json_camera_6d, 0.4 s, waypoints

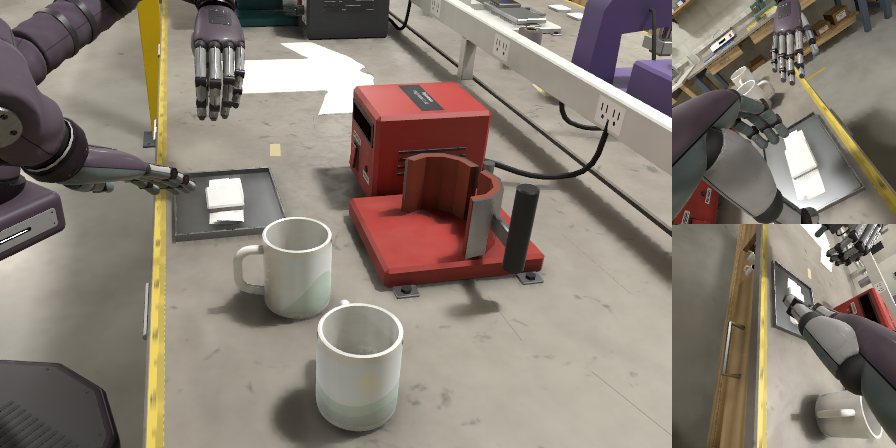R -246 35 747, 16 87 46, 25 -49 84, 32, tips 61 118 83, 27 159 110, 4 170 116, -18 162 111, -41 136 96. L -205 -186 1020, -9 94 33, -22 -35 91, 84, tips 15 8 139, 21 -91 140, 4 -91 140, -12 -92 136, -28 -94 121. Camera 1366, 3 -86 -50
{"right": {"position": [-0.246, 0.035, 0.747], "rotation": [-0.956, 0.018, 0.294, 0.248, -0.490, 0.836], "gripper": 0.032, "thumb": [0.061, 0.118, 0.083], "index": [0.027, 0.159, 0.110], "middle": [0.004, 0.170, 0.116], "ring": [-0.018, 0.162, 0.111], "little": [-0.041, 0.136, 0.096]}, "left": {"position": [-0.205, -0.186, 1.020], "rotation": [-0.971, -0.012, -0.239, -0.220, -0.345, 0.912], "gripper": 0.084, "thumb": [0.015, 0.008, 0.139], "index": [0.021, -0.091, 0.140], "middle": [0.004, -0.091, 0.140], "ring": [-0.012, -0.092, 0.136], "little": [-0.028, -0.094, 0.121]}}

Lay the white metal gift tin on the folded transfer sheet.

{"right": {"position": [-0.246, 0.035, 0.747], "rotation": [-0.956, 0.019, 0.294, 0.248, -0.489, 0.836], "gripper": 0.032, "thumb": [0.061, 0.118, 0.083], "index": [0.027, 0.159, 0.110], "middle": [0.004, 0.170, 0.117], "ring": [-0.018, 0.161, 0.111], "little": [-0.041, 0.136, 0.096]}, "left": {"position": [-0.237, -0.238, 1.069], "rotation": [-0.970, 0.056, -0.239, -0.245, -0.257, 0.935], "gripper": 0.084, "thumb": [0.015, 0.007, 0.139], "index": [0.021, -0.091, 0.140], "middle": [0.004, -0.091, 0.140], "ring": [-0.012, -0.093, 0.136], "little": [-0.028, -0.095, 0.121]}}
